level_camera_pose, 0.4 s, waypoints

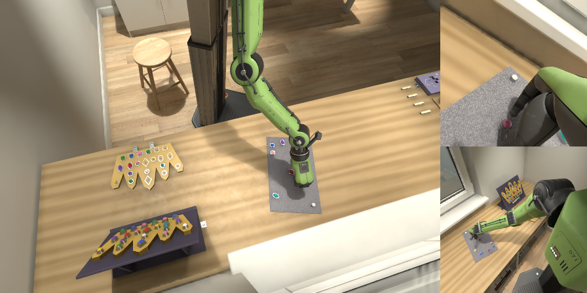R 321 853 246, 6 100 0, 23 -1 -97, 11, tips 15 28 123, 15 65 125, 6 44 74, -10 40 66. Base. Camera 882, 0 91 42, 100 0 0
R580713312506600500523499403011t500500500i500500500m500500500r500500500 B500500500

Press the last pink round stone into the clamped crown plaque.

R580716312507600501524499403010t500499501i500502501m500500501
